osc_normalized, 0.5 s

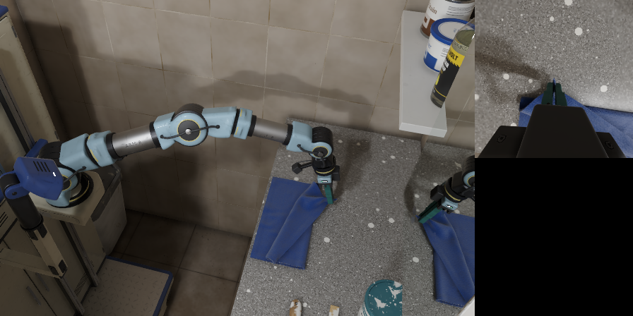R 372 -905 950, 2 -27 -96, -100 -6 0, 4. Camera -525 -834 2045, 66 17 -73, 26 -97 1

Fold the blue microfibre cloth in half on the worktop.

[-0.007, 0.039, 0.094, -0.049, 0.024, -0.068, 1.00]
